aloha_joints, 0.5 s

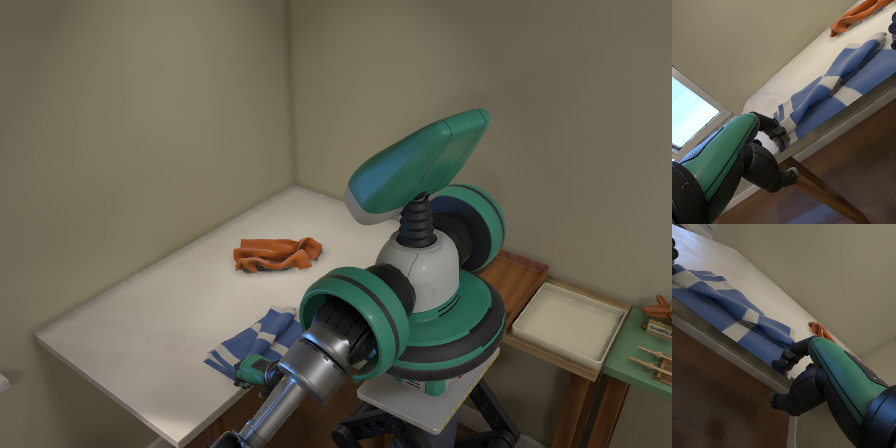R joints 16 47 -67 132 -26 -74 78, 357 -83 6, 31 2 -95, 95 5 31, 42, tips 15 18 125, 24 75 126, 6 76 126, -10 40 66, -22 40 59. L joints 18 65 -68 136 -23 -66 88, 356 157 6, 31 -2 -95, -95 4 -31, 42, tips 15 -19 124, 24 -75 126, 6 -76 125, -10 -40 66, -21 -39 60. Torso joints 275. Base. Camera -424 848 1072, 52 -68 -51, -79 -61 0
[0.317, 1.130, -1.184, 2.378, -0.406, -1.146, 1.531, 0.43, 0.015, -0.019, 0.124, 0.024, -0.075, 0.126, 0.006, -0.076, 0.125, -0.010, -0.040, 0.066, -0.021, -0.039, 0.060, 0.274, 0.822, -1.161, 2.306, -0.456, -1.287, 1.356, 0.44, 0.015, 0.018, 0.125, 0.024, 0.075, 0.126, 0.006, 0.076, 0.126, -0.010, 0.040, 0.066, -0.022, 0.040, 0.059, 0.275, 0.000, 0.000, 0.000]

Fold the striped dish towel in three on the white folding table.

[0.285, 1.120, -1.195, 2.350, -0.538, -1.133, 1.591, 0.35, 0.015, -0.023, 0.124, 0.023, -0.071, 0.126, 0.006, -0.070, 0.126, -0.010, -0.040, 0.066, -0.021, -0.039, 0.059, 0.256, 0.820, -1.178, 2.277, -0.558, -1.250, 1.402, 0.36, 0.015, 0.021, 0.125, 0.024, 0.071, 0.125, 0.007, 0.073, 0.125, -0.010, 0.040, 0.066, -0.021, 0.040, 0.059, 0.275, 0.000, 0.000, 0.000]
